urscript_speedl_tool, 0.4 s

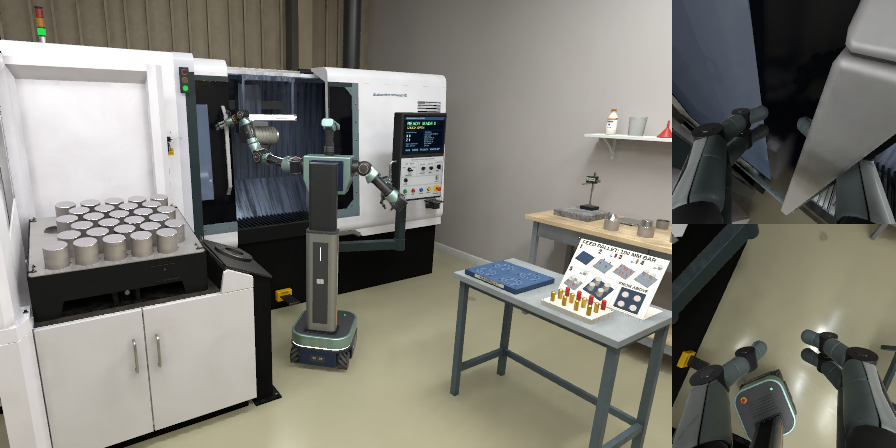R 409 727 3337, 22 91 35, 85 0 -53, 37, tips 0 -28 146, 12 27 146, -12 27 146. L -856 156 3402, -82 42 39, 45 3 89, 31, tips 0 23 145, 12 -25 146, -12 -25 146. Base. Camera 926, 0 25 97, 100 -2 0

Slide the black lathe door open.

speedl(in_tool([-0.002, -0.002, -0.003, 0.00, 0.00, 0.00]), a=5) # right
rq_move(178) # right
set_thumb([0.000, 0.000, 0.000]) # right
set_index([0.000, 0.000, 0.000]) # right
set_middle([0.000, 0.000, 0.000]) # right
speedl(in_tool([0.036, -0.139, 0.082, 0.02, 0.02, 0.00]), a=5) # left
rq_move(222) # left
set_thumb([0.000, 0.003, 0.003]) # left
set_index([0.000, 0.000, 0.000]) # left
set_middle([0.000, 0.000, 0.000]) # left
set_base([0.000, 0.001, 0.005])
